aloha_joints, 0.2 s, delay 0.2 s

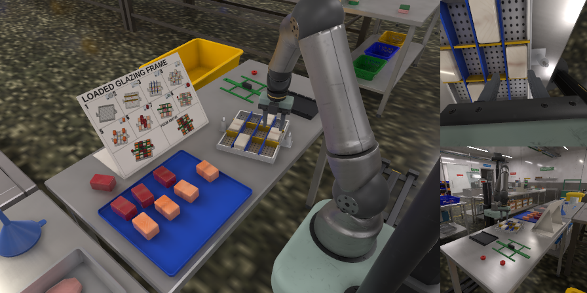R joints 9 27 -32 115 21 43 19, 411 -261 83, 0 0 -100, -95 -30 0, 49. Torso joints 521. Base. Camera -8 547 749, 48 -58 -65, -78 -63 -1
[0.154, 0.475, -0.555, 2.010, 0.361, 0.747, 0.338, 0.44, 0.521, 0.000, 0.000, 0.000]

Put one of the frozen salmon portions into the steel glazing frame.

[0.038, 0.399, -0.509, 2.055, 0.281, 0.753, 0.315, 0.47, 0.521, 0.000, 0.000, 0.000]
